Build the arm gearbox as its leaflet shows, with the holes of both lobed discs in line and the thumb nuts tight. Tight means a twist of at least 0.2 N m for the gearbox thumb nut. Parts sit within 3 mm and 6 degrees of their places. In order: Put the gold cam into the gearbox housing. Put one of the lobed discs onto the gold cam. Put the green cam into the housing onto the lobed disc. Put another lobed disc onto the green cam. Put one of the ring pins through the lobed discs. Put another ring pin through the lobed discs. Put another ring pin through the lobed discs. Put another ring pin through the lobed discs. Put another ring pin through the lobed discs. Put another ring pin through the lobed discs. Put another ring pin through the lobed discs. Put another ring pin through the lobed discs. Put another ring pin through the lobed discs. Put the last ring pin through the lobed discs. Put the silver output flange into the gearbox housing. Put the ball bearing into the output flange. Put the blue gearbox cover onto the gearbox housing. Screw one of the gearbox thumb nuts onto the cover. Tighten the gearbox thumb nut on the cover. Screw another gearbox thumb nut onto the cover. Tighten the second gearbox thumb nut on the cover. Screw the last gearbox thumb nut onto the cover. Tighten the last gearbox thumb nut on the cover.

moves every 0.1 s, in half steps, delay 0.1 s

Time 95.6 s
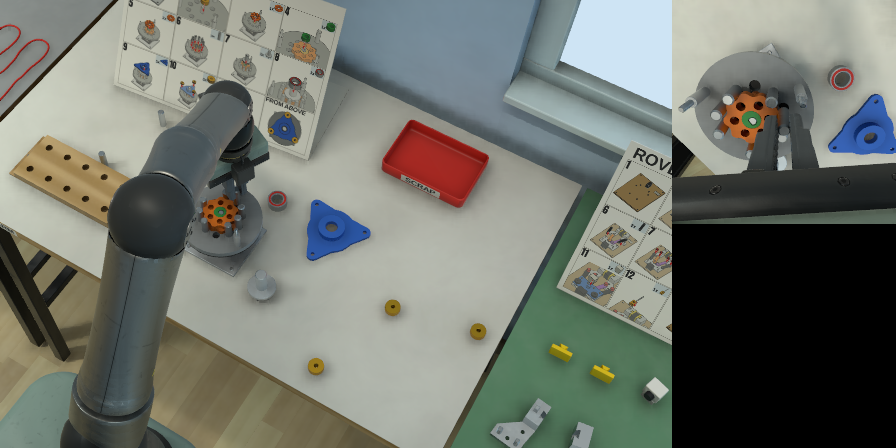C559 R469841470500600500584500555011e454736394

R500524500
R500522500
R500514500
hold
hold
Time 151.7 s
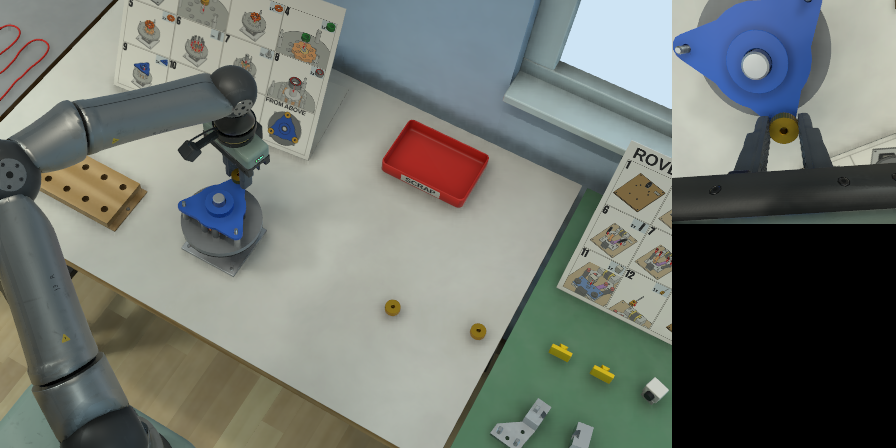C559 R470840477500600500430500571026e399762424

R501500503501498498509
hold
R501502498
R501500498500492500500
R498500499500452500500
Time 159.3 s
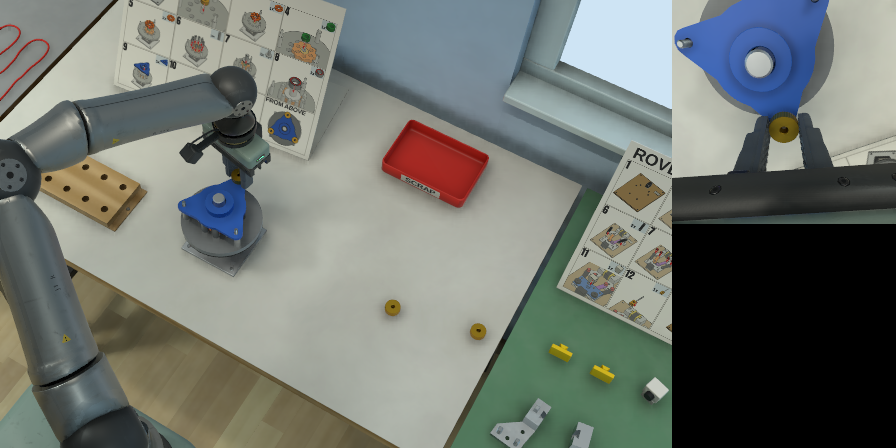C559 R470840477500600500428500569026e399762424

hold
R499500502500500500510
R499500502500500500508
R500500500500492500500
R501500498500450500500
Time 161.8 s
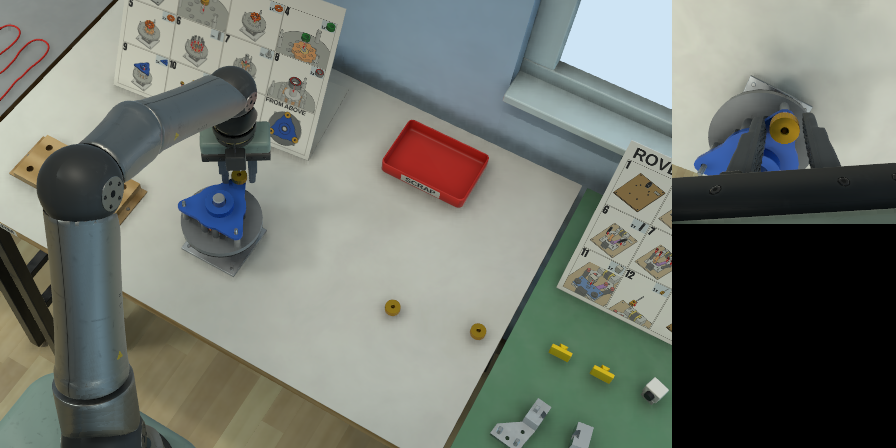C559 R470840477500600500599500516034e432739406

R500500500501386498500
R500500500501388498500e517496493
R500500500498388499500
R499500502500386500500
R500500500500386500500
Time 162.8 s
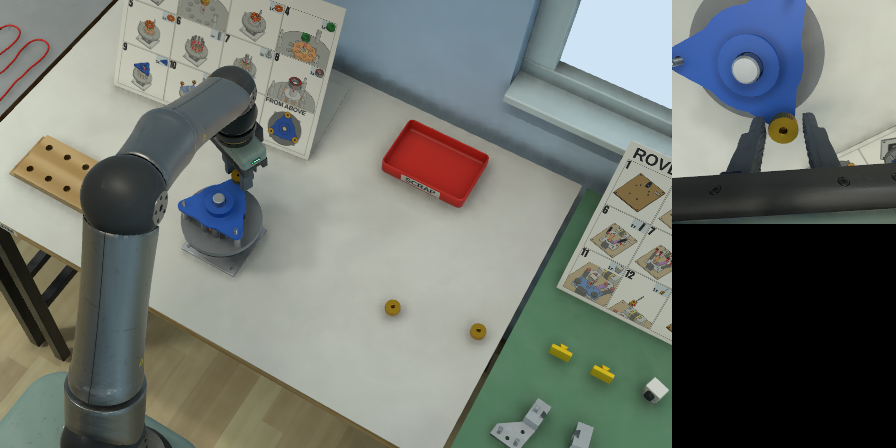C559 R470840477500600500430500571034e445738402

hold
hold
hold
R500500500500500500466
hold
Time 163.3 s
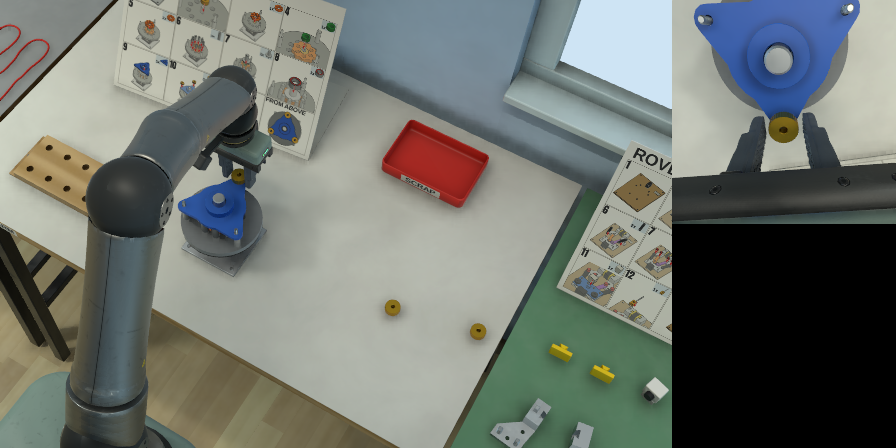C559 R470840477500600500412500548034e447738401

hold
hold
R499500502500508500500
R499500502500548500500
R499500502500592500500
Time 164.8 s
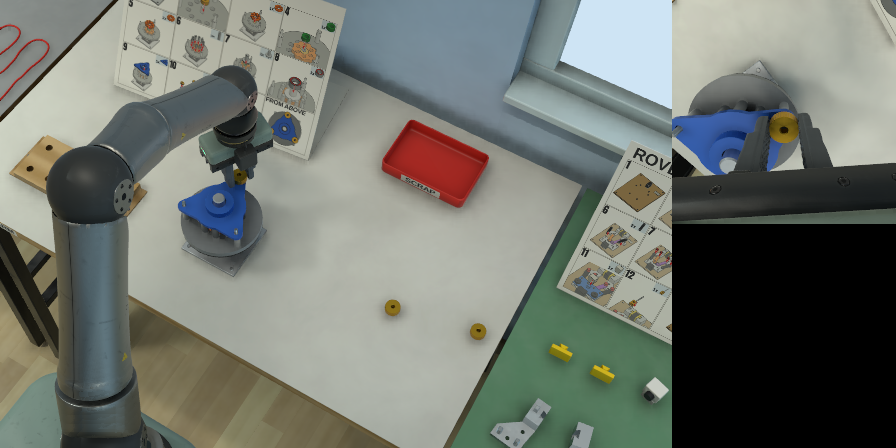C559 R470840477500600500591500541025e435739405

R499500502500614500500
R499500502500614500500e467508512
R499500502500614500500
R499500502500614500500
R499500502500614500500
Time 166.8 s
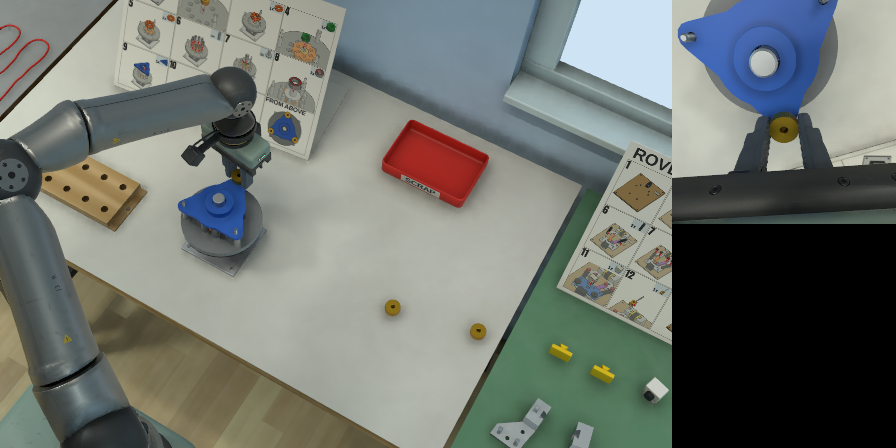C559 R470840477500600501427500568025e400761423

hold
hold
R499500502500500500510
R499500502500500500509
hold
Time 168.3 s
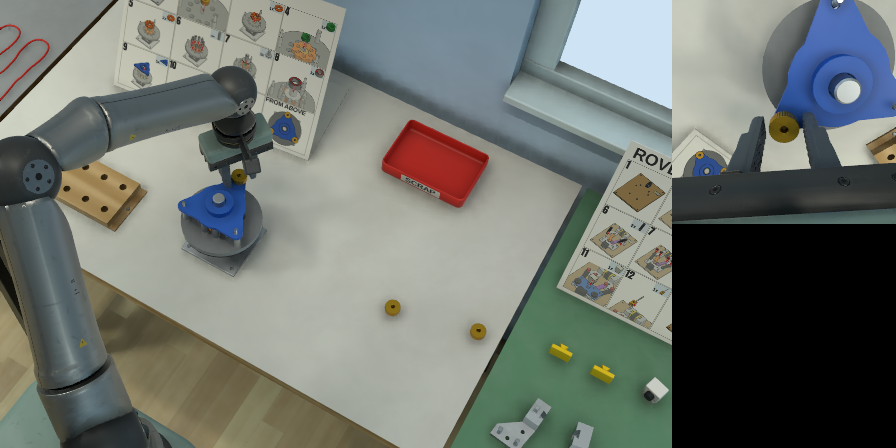C559 R470840477500600500416500446034e409751418

R500500500500386500500
R500500500500386500500e530478482
R501500498500386500500
R498500499500386500500
R500498500500386500500
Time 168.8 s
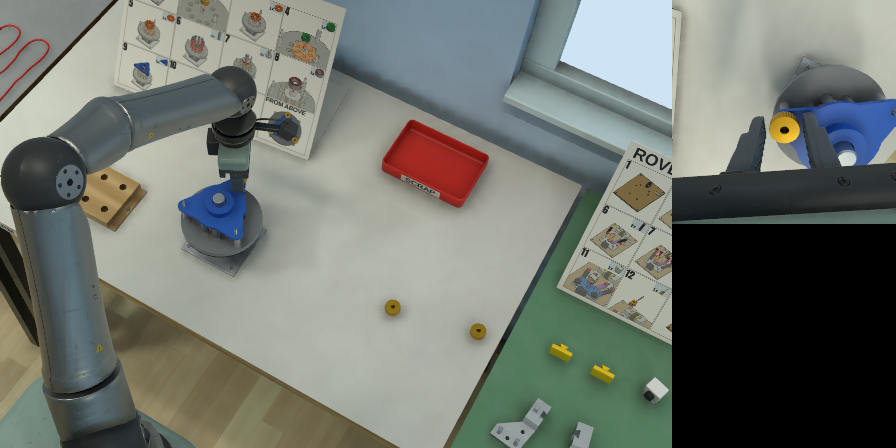C559 R470840477500600500509500400034e419744412

R500498500500386500500e528488485
R500500500500388500500
R500500500500386500500
R500500500500386500500
R500500500500386500500
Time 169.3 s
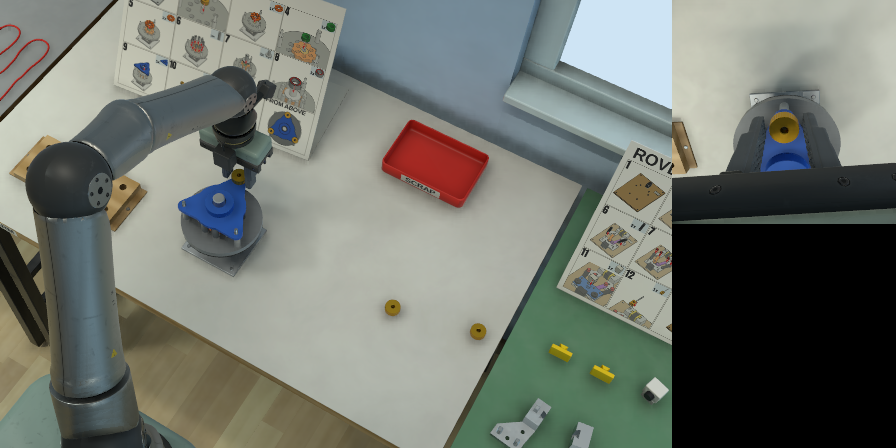C559 R470840477500600500593500462034e428740408

R500500500500386500500
R500500500500386500500e520496492
R499500502500386500500
R499500502500386500500
R503500499500386500500
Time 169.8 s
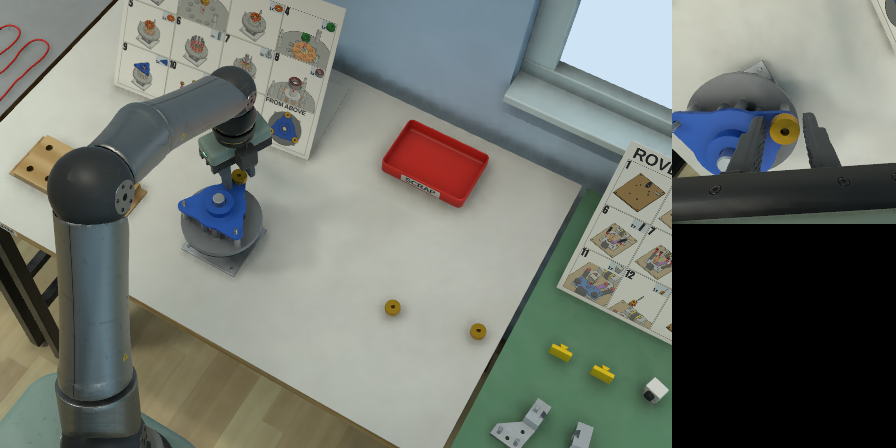C559 R470840477500600500576500565034e435739405

R500500500500388500500
R498500499500388500500
R500500500500386500500e517496493
R500500500500386500500
R500500500500386500500
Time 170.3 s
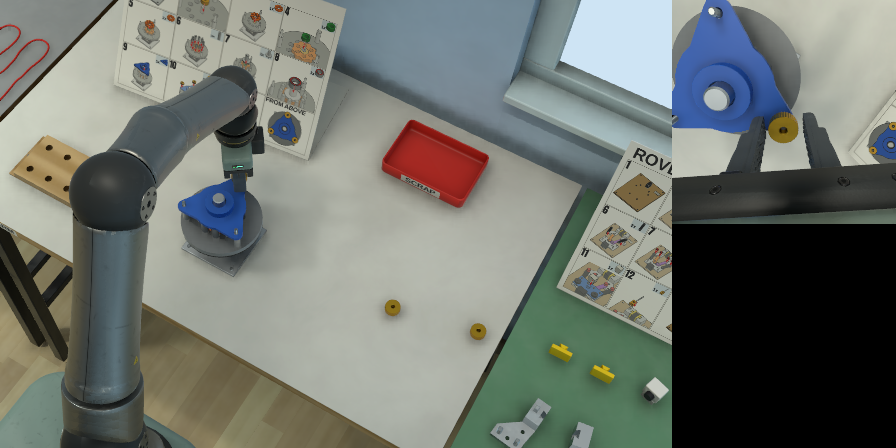C559 R470840477500600500478500597034e442738403

R501500498500386500500
R500500500500394500500
R500500500500434500500
R500500500
hold
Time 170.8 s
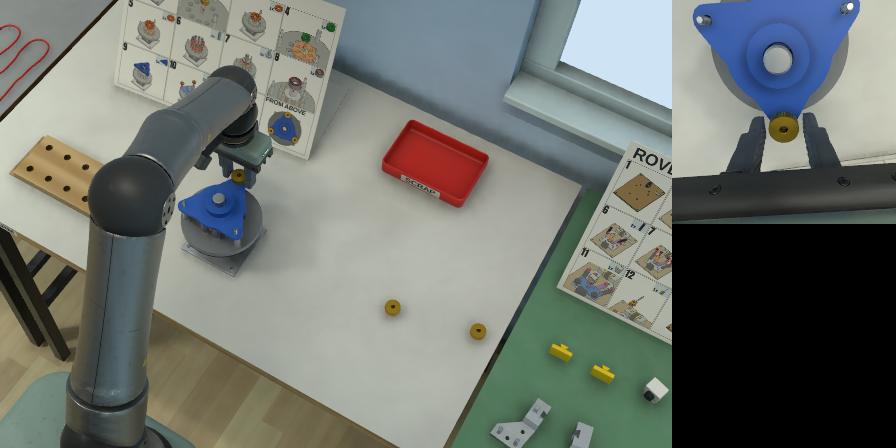C559 R470840477500600500412500548034e447738401

hold
R500500500502500501466
hold
R500500500500500500500
hold
R500500500500508500500
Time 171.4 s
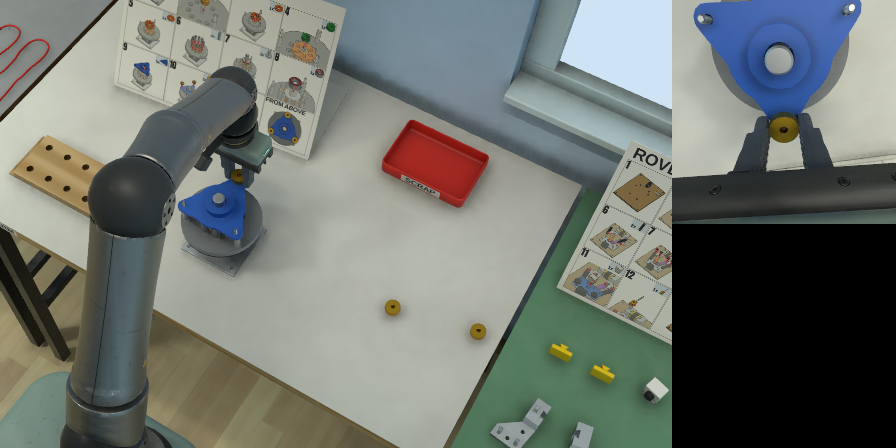C559 R470840477500600500412500548026e448738401

R500500500500550500500
R500500500500592500500e476500508
R499500502500610500500
R499500502500614500500
R499500502500614500500
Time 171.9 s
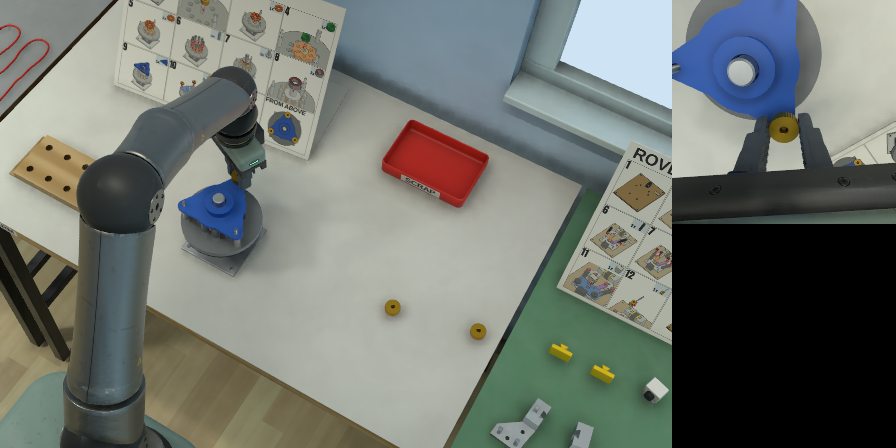C559 R470840477500600500453500588026e444738402

R499500502500614500500
R499500502500614500500
R499500502500614500500e472504510
R499500502500614500500
R499500502500614500500
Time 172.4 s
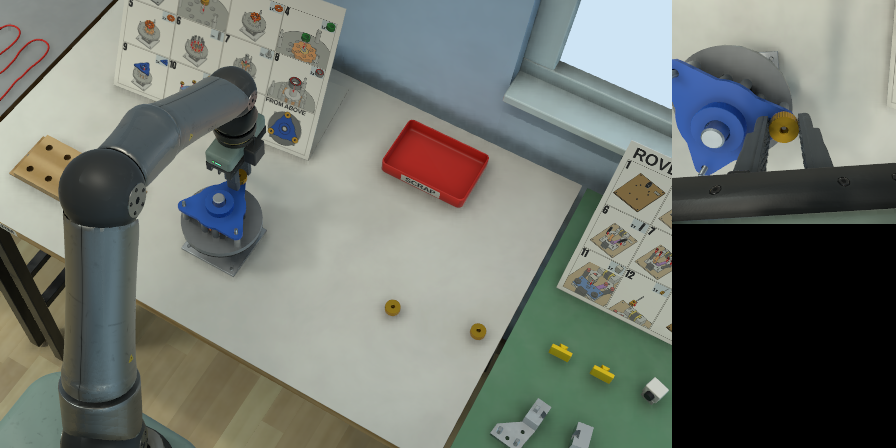C559 R470840477500600500557500582026e437738404

R499500502500614500500
R499500502500614500500e471506512
R499500502500614500500
R499500502500614500500
R499500502500614500500
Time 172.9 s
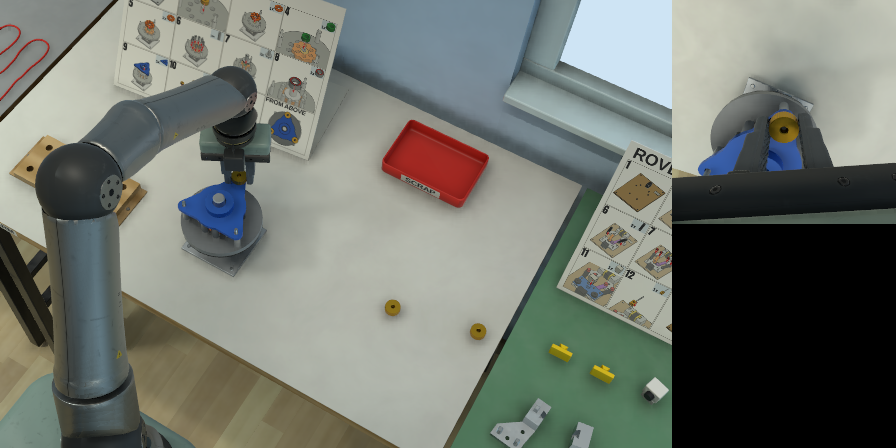C559 R470840477500600500599500487026e430740407

R499500502500614500500e466512514
R499500502500614500500
R499500502500614500500
R499500502501614498500
R500500500501614498500e462518516
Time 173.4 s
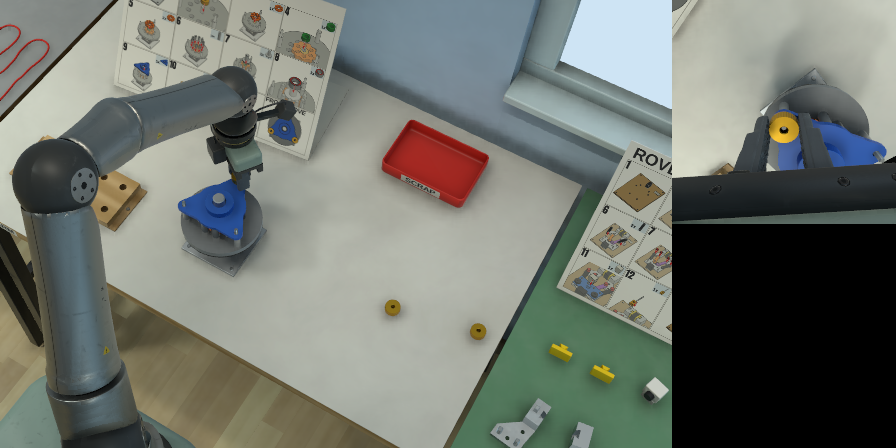C559 R470840477500600500534500406026e422743411

R500500500500614500500
R500500500500614500500
R500500500500614500500
R500500500500614500500e461528523
R500500500500614500500
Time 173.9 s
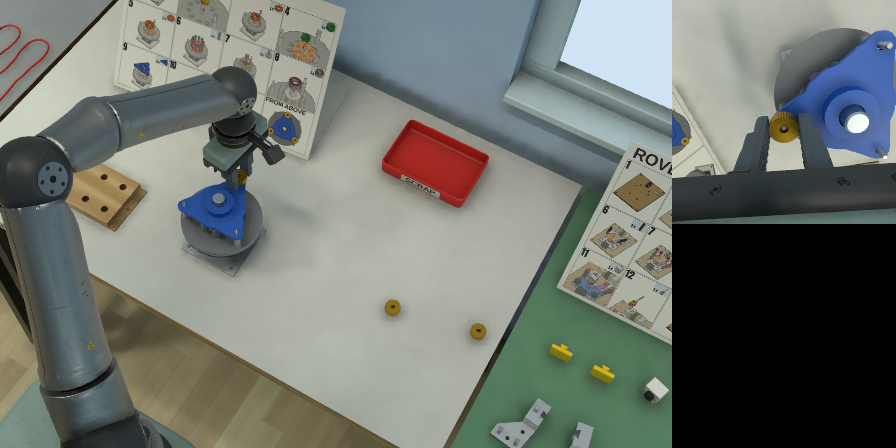C559 R470840477500600500432500427026e413748415

R500500500500614500500
R500500500500614500500
R500500500500614500500e466540523
R500500500500616500500
R498502499498606499500
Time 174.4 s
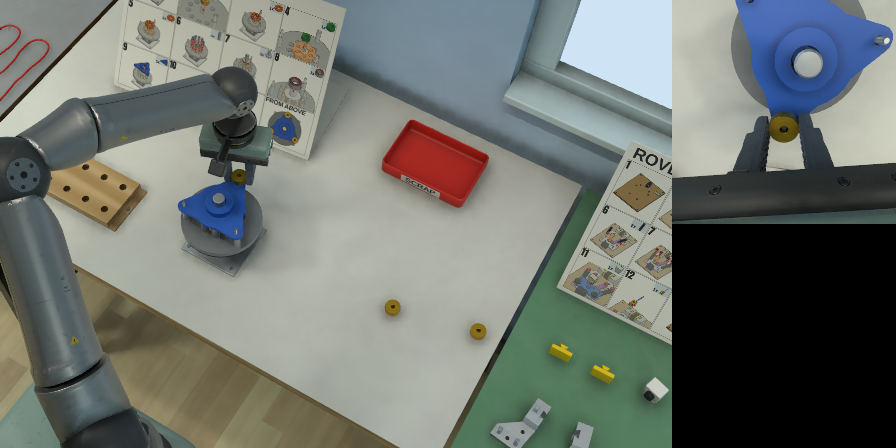C559 R470840477500600501404500527026e403757421

R498502499500568500500
hold
hold
hold
R500502500500502500514
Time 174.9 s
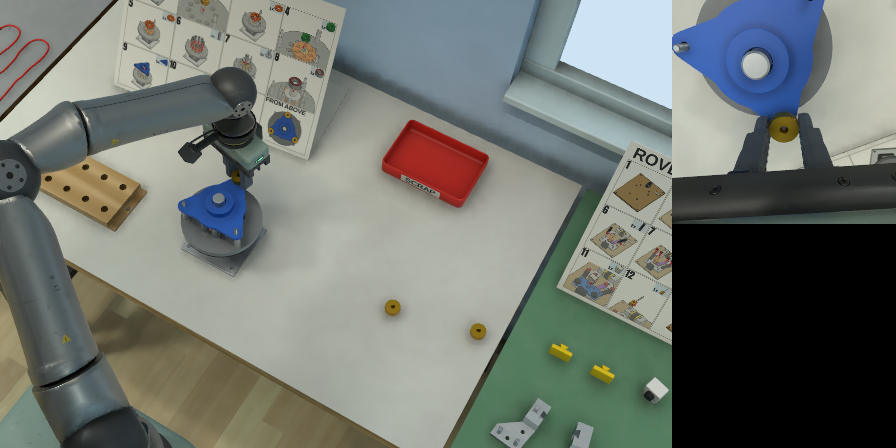C559 R470840477500600501429500570026e399762424

hold
hold
R500500500
R500490500
R500476500
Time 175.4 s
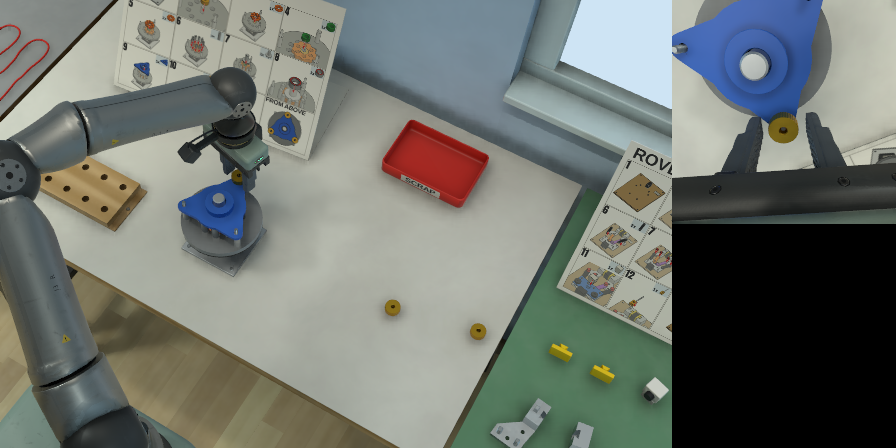C559 R470840477500600501430500571040e399762424

R511466492500492500500
R529464479500480500500
R551474463499460502500
R570494449497438501500e552468491
R583510442500422500500e562468490
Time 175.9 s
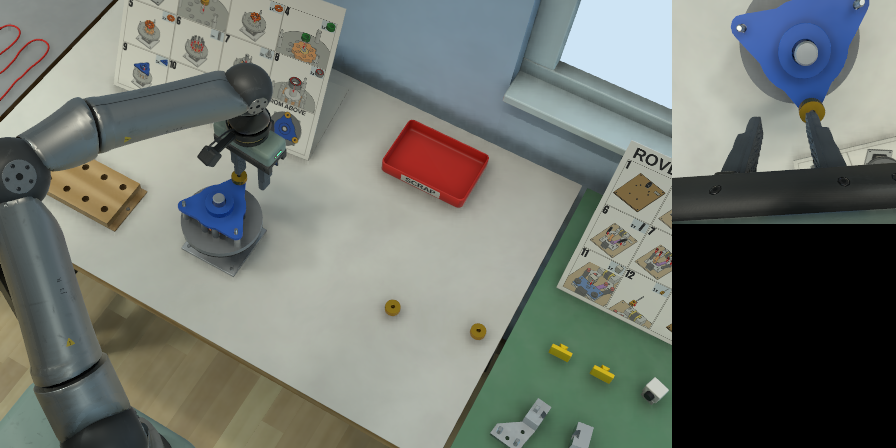C559 R478833471500600500415500553040e404756421

R584518438500410500500
R584522438500404500500
R582526443501402498500
R579528444501402498500
R577526443500402500500
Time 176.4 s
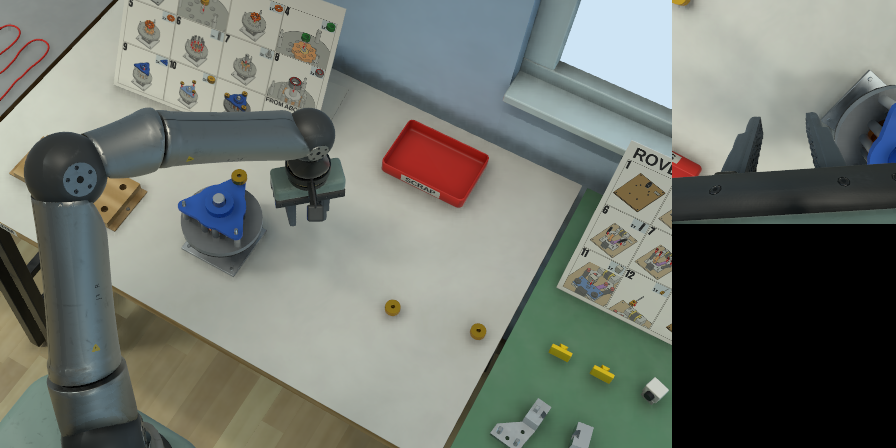C559 R501839455500600500405500468040e424747417

R577528443500402500500e576492488
R580530442500402500500
R580536442500404500500
R580540442501408498500
R573546448501416498500
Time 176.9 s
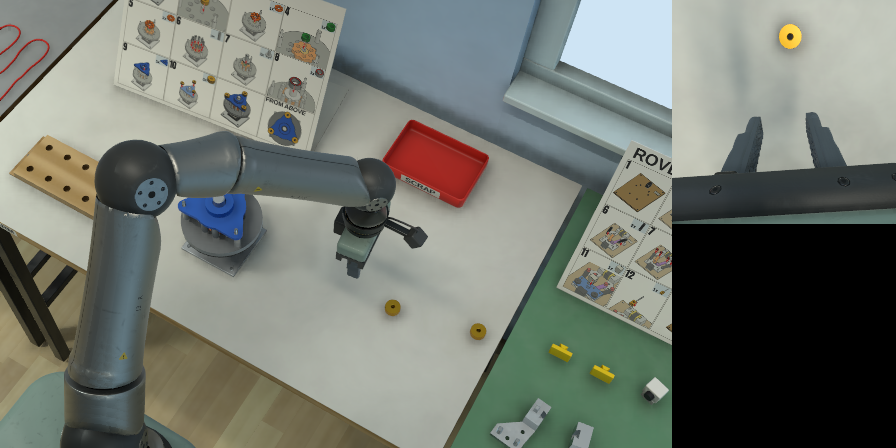C559 R523848439499600500468500405040e447745413

R562550456500430500500
R545550470500450500500
R524542483501474498500
R508528493501490498500
R504512497
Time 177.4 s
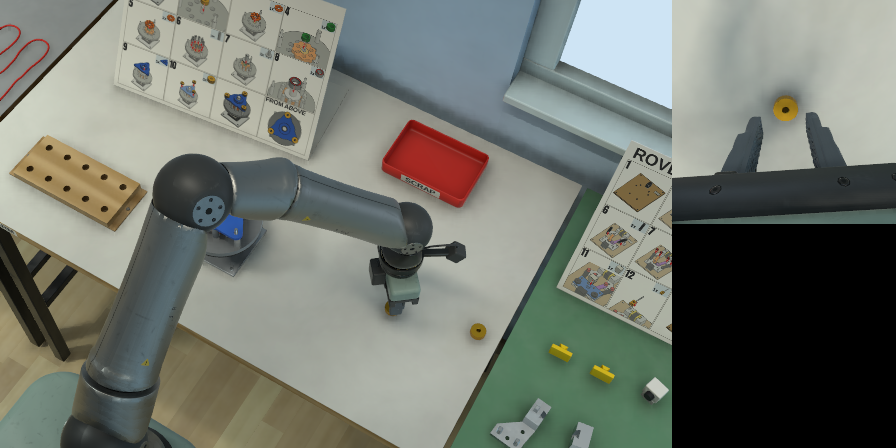C559 R536860431500600501516501401040e464750411

hold
hold
hold
R500504500500482500500
R500508500498460499500
R501512498498444499500e512502495
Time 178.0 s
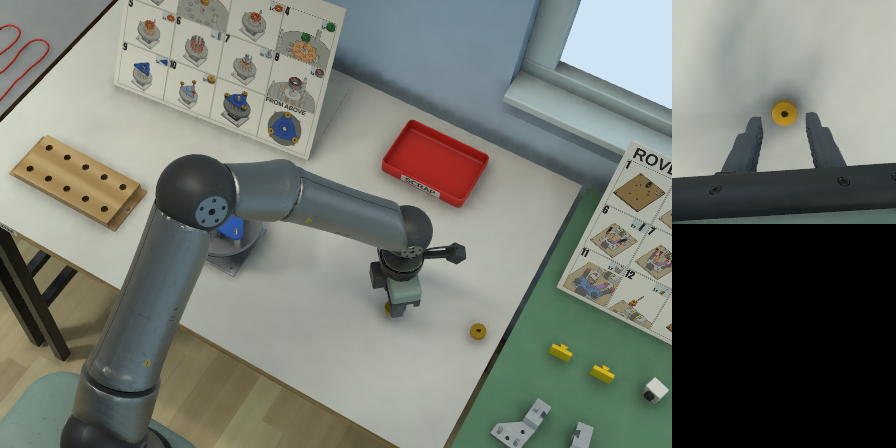C559 R536861431500600501522501402040e465750411

R500516500500438500500
R502518501500452500500
R503518499500470500500
R500522500
R498524499500498500500
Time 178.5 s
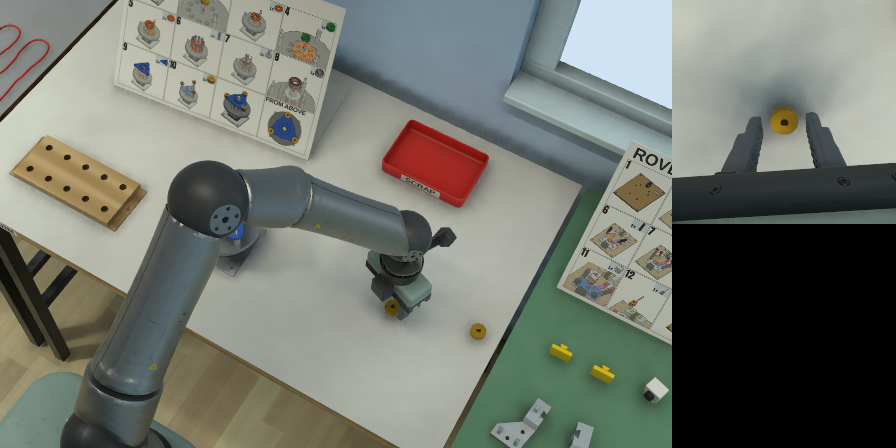C559 R536866431500600500563500422040e469751409

hold
R500504500500500500500
hold
hold
R500498500500500500460
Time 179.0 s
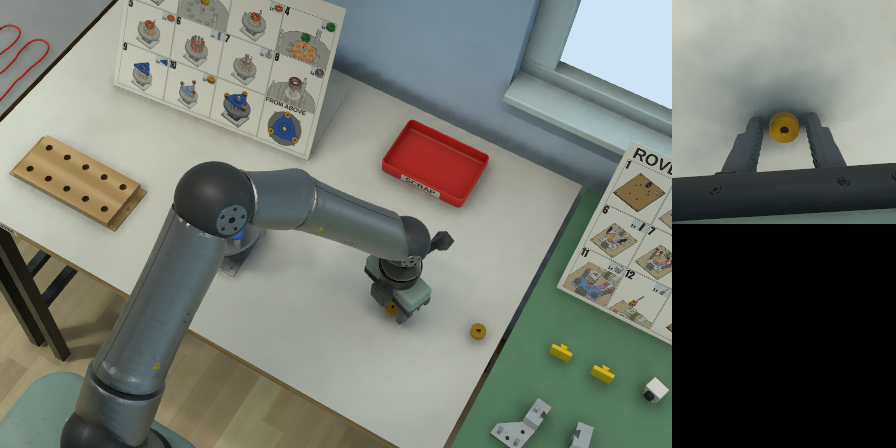C559 R536869431500600500564500423040e470752410

hold
R500500500
hold
R500498500
R500482500
R497462501500496500500
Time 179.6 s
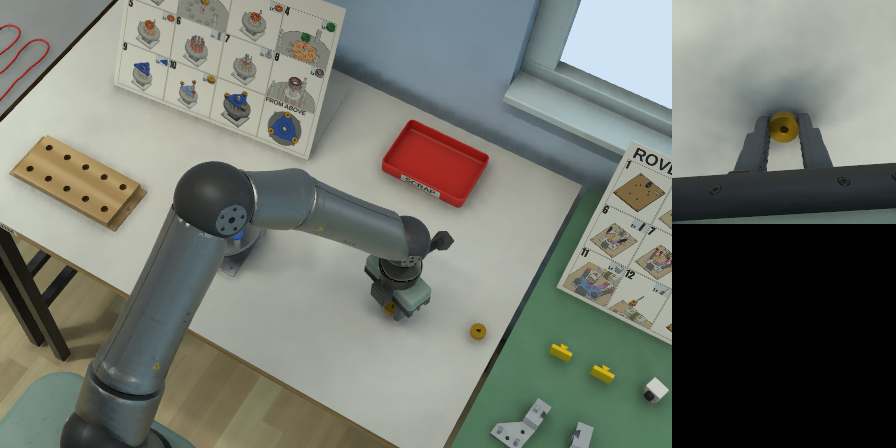C559 R536869431500600500564500423026e470752410

R484440505500476500500
R468428513500452500500
R449426520500430500500
R431434527499416502500
R420444532499408502500
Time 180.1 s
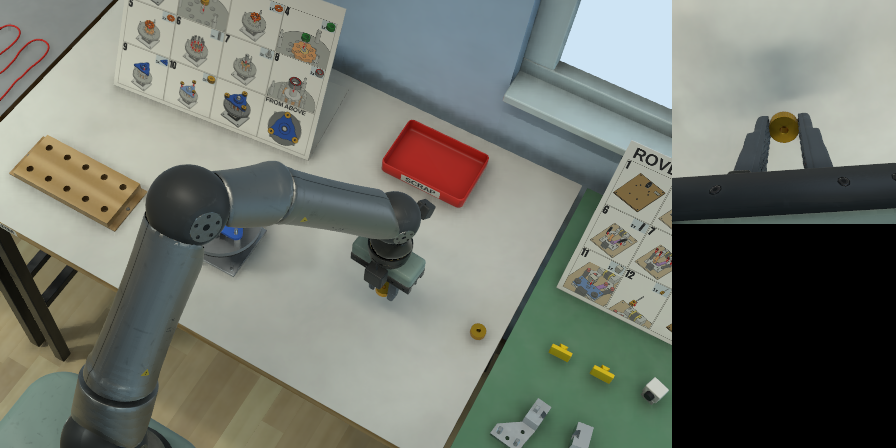C559 R529853433501600501586500449026e462742401

R417454533500406500500
R415464532500406500500e457472466
R415470532500404500500
R418474532500404500500
R421476531500404500500
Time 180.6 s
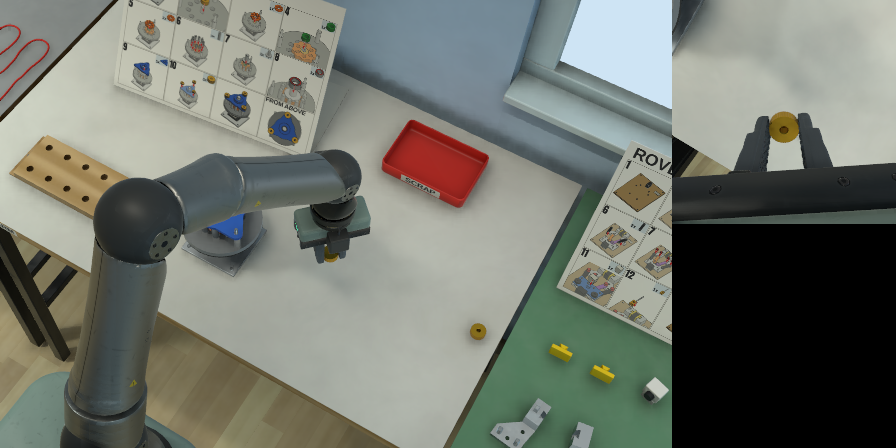C559 R506841442500600500593500536026e450733390

R420478532499404502500
R417478533497404501500
R417476533500404500500
R417476533500404500500
R413478533500404500500
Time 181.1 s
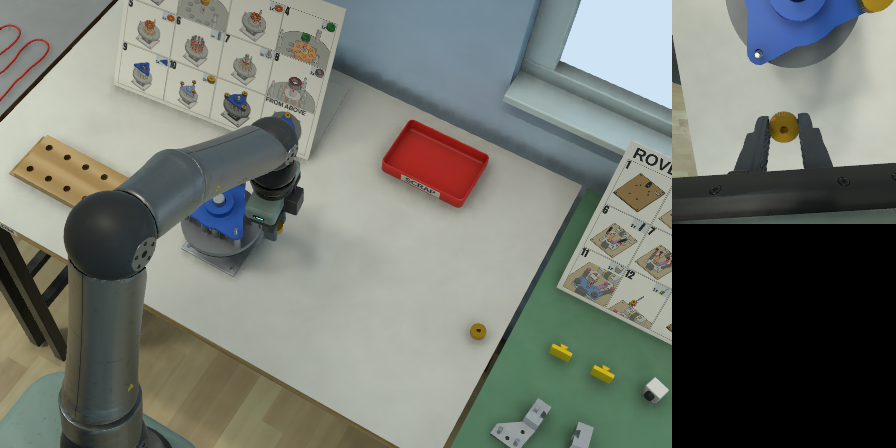C559 R484834451500600500527500596026e444729383

R409480536500406500500
R406484537499408502500
R406492537499412502500
R414506534502424501500
R428520530502440501500
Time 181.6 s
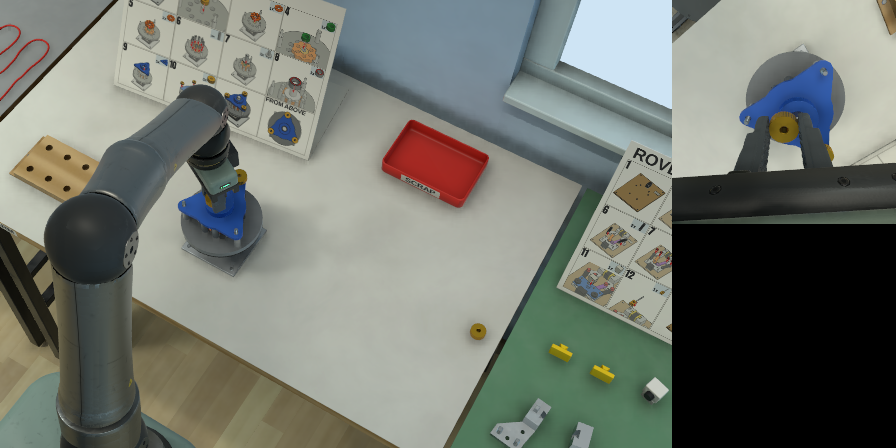C559 R458830460501600499442501581026e440729383

R454530519499466502500
R480532508500488500500
R495520502
hold
hold
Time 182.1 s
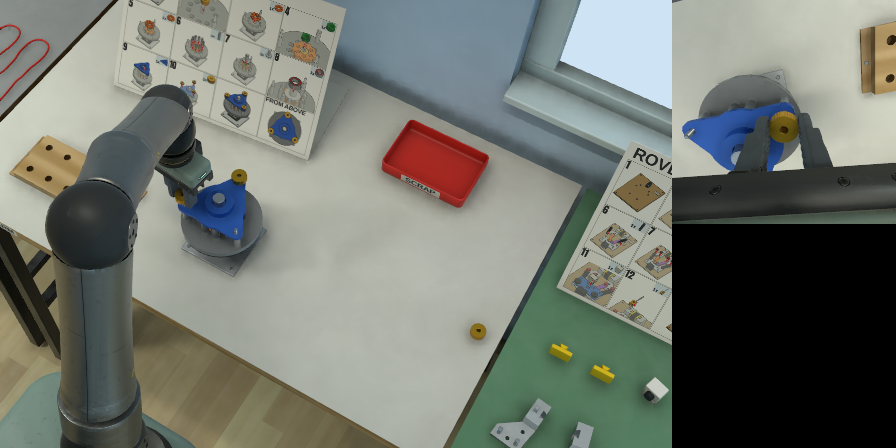C559 R447836464501600500420500560026e439730388

hold
R500500500500482500500
R500500500500464500500
R500502500499456502500
R502502501499456502500
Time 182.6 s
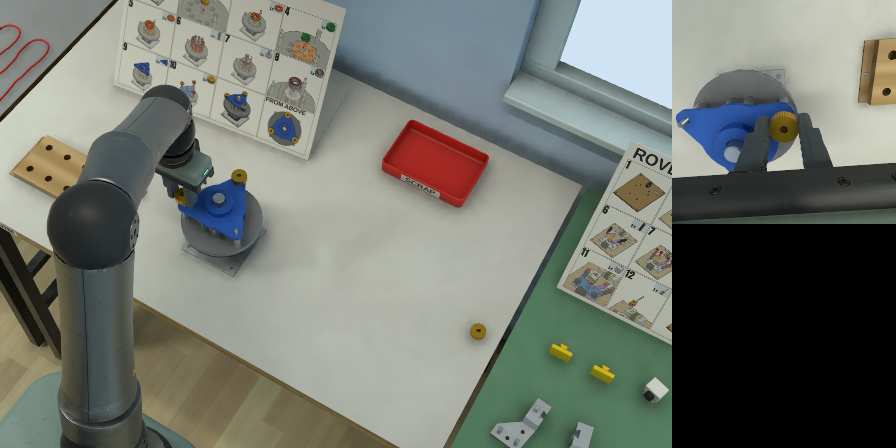C559 R447836464500600500411500545026e439730387

R502506501500472500500
R500508500500490500500
R500512500
R500514500500508500500e494502508
R502512501501548498500
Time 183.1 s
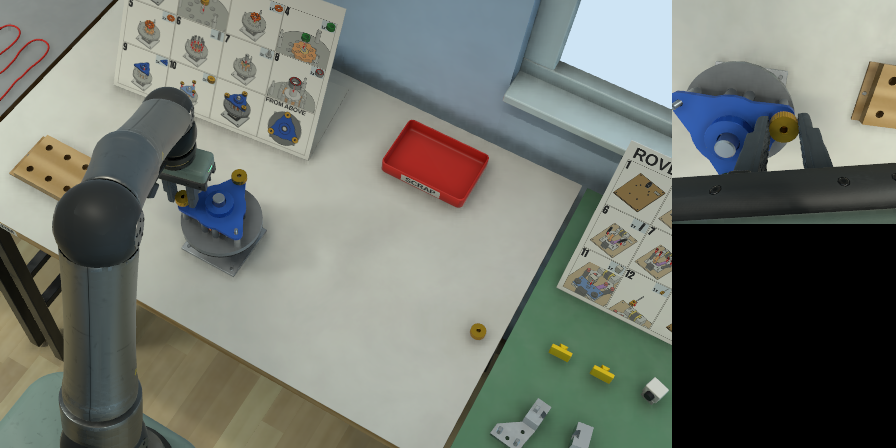C559 R447838464500600500405500530026e441731388

R502502501501590498500
R502500501500612500500
R502500501500616500500
R503500499501616498500
R503500499501616498500
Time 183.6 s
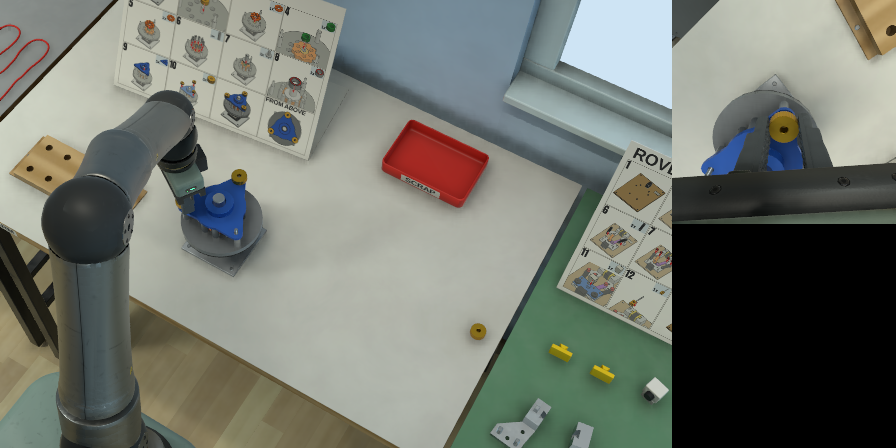C559 R447839464500600500464500593026e438731389

R501500498500616500500
R501500498500614500500
R501500498500614500500
R501500498500614500500
R499500497500614500500e478500502
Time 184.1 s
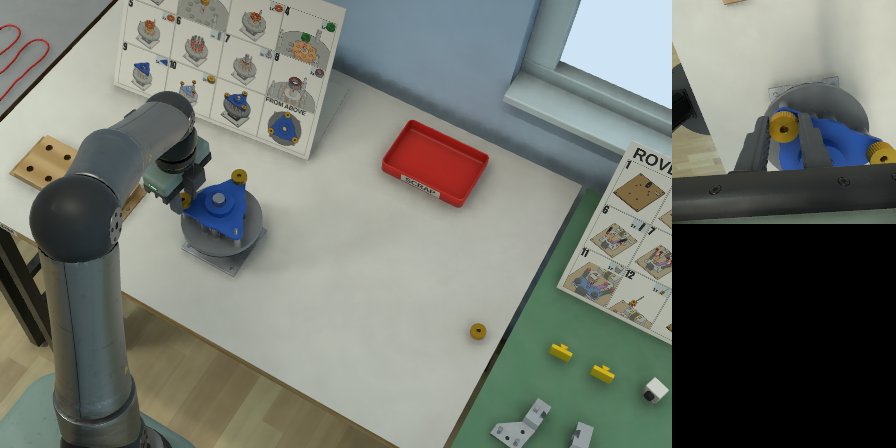C559 R447839464500600500566500575026e434731390

R499500497500614500500
R499500497500614500500
R498500499500614500500
R496500498500614500500
R496500498499614502500
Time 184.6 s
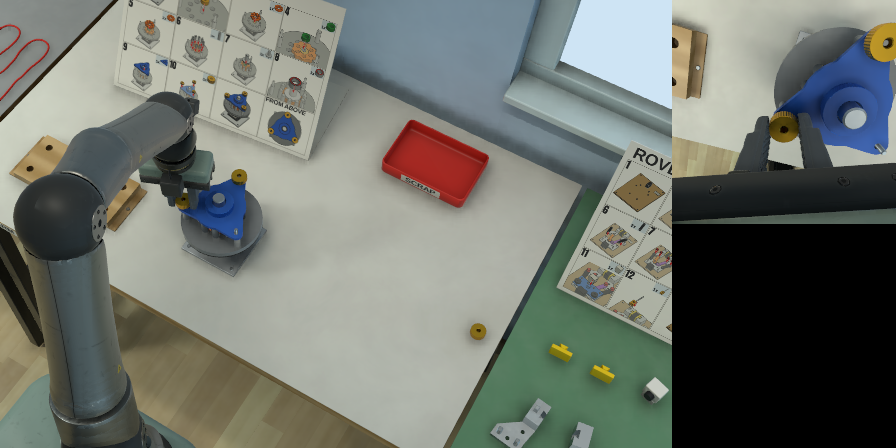C559 R447839464500600500597500476026e430731390

R496500498499614502500
R497500501500614500500
R497500501500614500500
R497500501499614502500e477504506
R497500501500614500500
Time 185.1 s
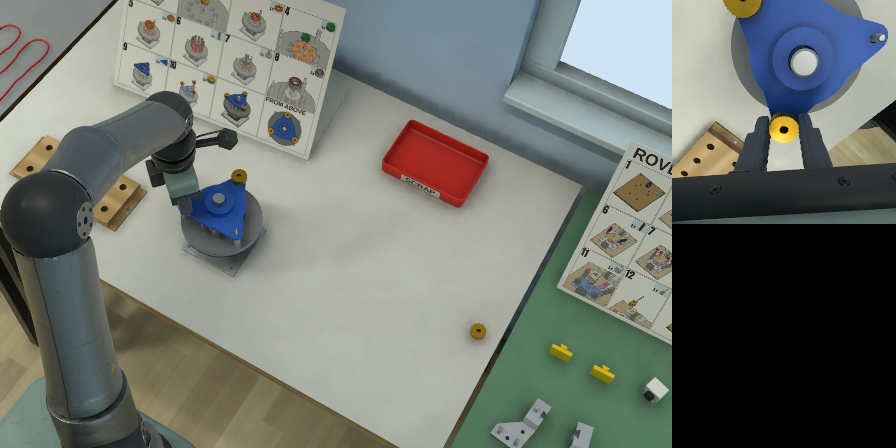C559 R447839464500600500523500403026e426731391

R496500503500614500500
R498500504502614501500
R498500504502614501500
R498500504502614501500
R501500503500614500500
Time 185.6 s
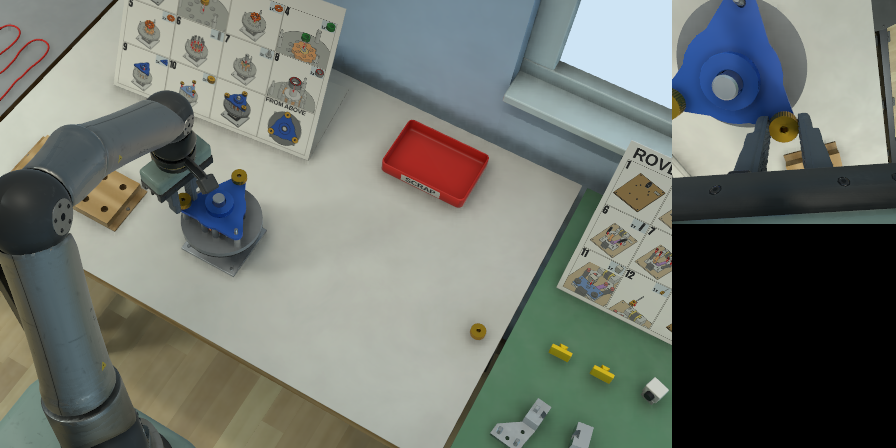C559 R447839464500600500424500435026e420733393

R501500503500612500500e466510509
R501500503502612501500
R501500503500612500500e447520515
R502500501500606500500e413540529
R501500503501568498500e423536525
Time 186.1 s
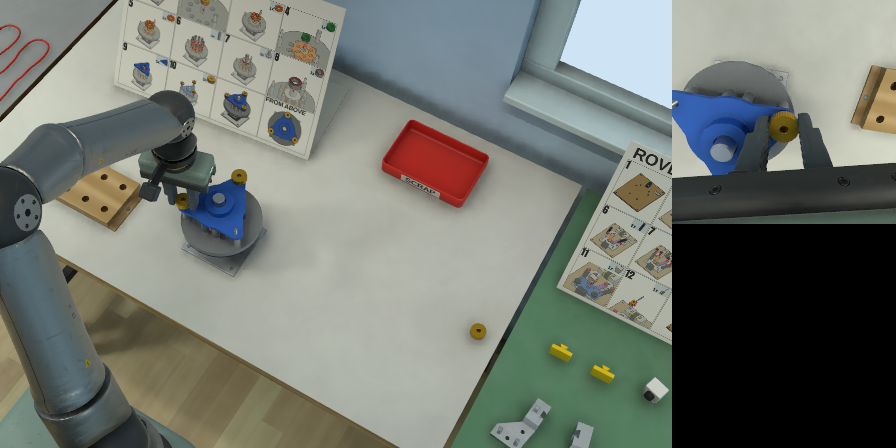C559 R447840464499600500407499536026e409736396

R501498503501524498500
hold
hold
R501500503500498500510
R501500503500498500509
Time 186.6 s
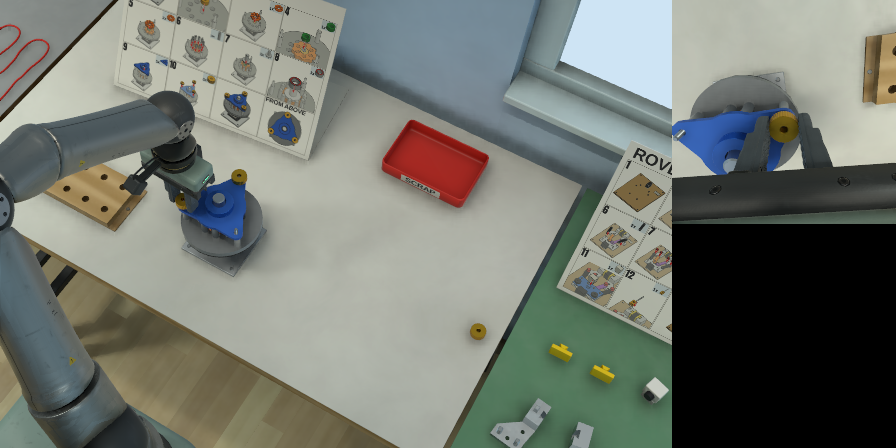C559 R447839464500600500416500554026e400741399

hold
hold
R501500498500478500500e491504500
R499500497500432500500e503496495
R496502498500398500500
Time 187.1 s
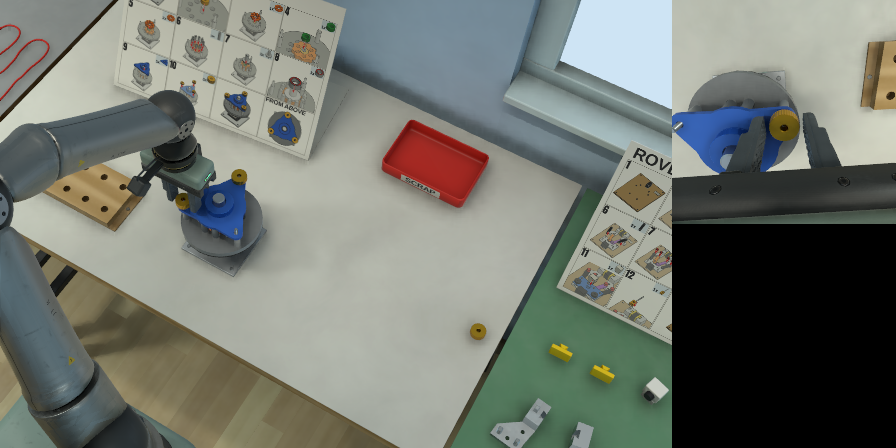C559 R448839464500600500409500541035e399741399

R501502498500388500500
R500500500500386500500
R500498500500386500500
R500498500500386500500
R500500500502386501500
